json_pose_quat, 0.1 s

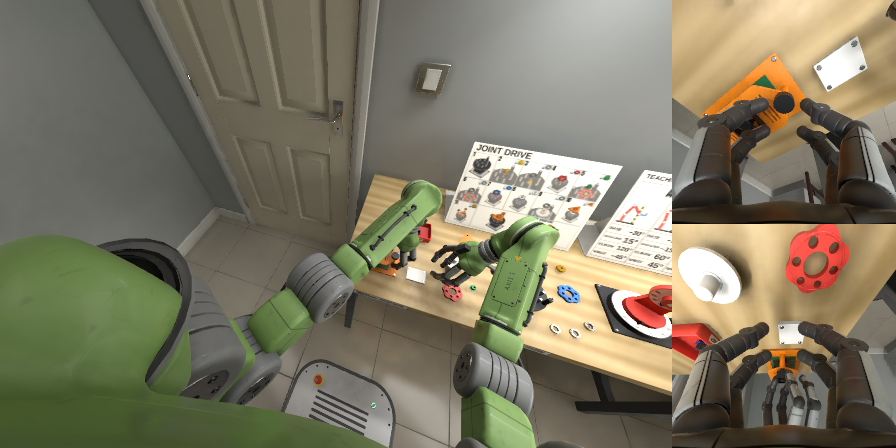R 517 -161 61, -1 46 -89, -100 -3 0, 31, tips 19 -24 147, 18 24 146, -18 23 146, -18 -23 147. L 506 -16 68, -6 5 -100, -58 -81 0, 34, tips 19 25 146, 18 -25 146, -18 -24 147, -18 24 147. Base. Camera 104 25 693, 58 22 -79, 35 -94 0
{"right": {"position": [0.517, -0.161, 0.061], "rotation": [0.166, -0.697, 0.678, 0.167], "gripper": 0.031, "thumb": [0.019, -0.024, 0.147], "index": [0.018, 0.024, 0.146], "middle": [-0.018, 0.023, 0.146], "ring": [-0.018, -0.023, 0.147]}, "left": {"position": [0.506, -0.016, 0.068], "rotation": [0.014, -0.951, 0.305, 0.036], "gripper": 0.034, "thumb": [0.019, 0.025, 0.146], "index": [0.018, -0.025, 0.146], "middle": [-0.018, -0.024, 0.147], "ring": [-0.018, 0.024, 0.147]}, "base": [0.000, 0.000, 0.000]}

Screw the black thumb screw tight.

{"right": {"position": [0.516, -0.161, 0.061], "rotation": [0.165, -0.697, 0.678, 0.167], "index": [0.018, 0.024, 0.147], "ring": [-0.018, -0.023, 0.146]}, "left": {"position": [0.503, -0.022, 0.063], "rotation": [0.008, -0.992, 0.123, 0.039], "index": [0.018, -0.024, 0.146]}}
